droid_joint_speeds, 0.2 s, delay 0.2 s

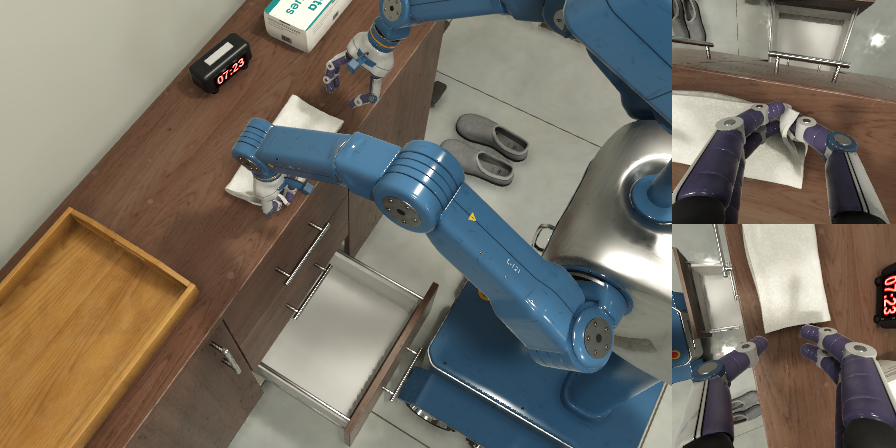R joints 144 -13 88 46 -39 -19, 656 -61 886, 33 35 -88, 94 -12 31, 36, tips 0 -27 145, 12 26 147, -12 26 146. L joints 129 -2 69 10 -58 -89, 653 179 819, 1 -13 -99, -8 99 -14, 2, tips 0 11 146, 12 -7 147, -12 -9 146. Torso joints 556. Camera 213 629 1955, 25 -36 -90, -85 -53 -2

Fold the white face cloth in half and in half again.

[0.00, 0.00, 0.00, 0.00, 0.00, 0.00, 0.71, 0.000, 0.000, 0.000, 0.000, 0.000, 0.000, 0.000, 0.000, 0.000, 0.01, 0.00, 0.01, 0.00, 0.00, 0.00, 1.00, 0.000, 0.019, -0.002, 0.000, 0.006, -0.005, 0.000, 0.010, -0.004, 0.000]
